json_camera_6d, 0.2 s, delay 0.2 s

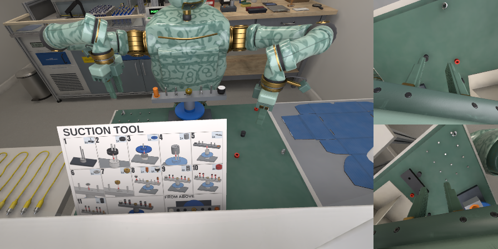R -259 -120 667, 4 72 69, 34 -66 67, 32. L 256 -26 620, 4 72 69, -47 62 -62, 41. Base. Camera 577, -5 -72 -70
{"right": {"position": [-0.259, -0.120, 0.667], "rotation": [-0.938, -0.212, 0.273, 0.344, -0.661, 0.667], "gripper": 0.032}, "left": {"position": [0.256, -0.026, 0.620], "rotation": [0.881, 0.304, -0.362, -0.471, 0.624, -0.623], "gripper": 0.041}, "base": [0.000, 0.000, 0.000]}

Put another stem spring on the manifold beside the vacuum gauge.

{"right": {"position": [-0.259, -0.120, 0.667], "rotation": [-0.938, -0.212, 0.273, 0.344, -0.661, 0.667], "gripper": 0.032}, "left": {"position": [0.334, 0.032, 0.623], "rotation": [0.935, 0.216, -0.280, -0.351, 0.660, -0.664], "gripper": 0.041}, "base": [0.000, 0.000, 0.000]}
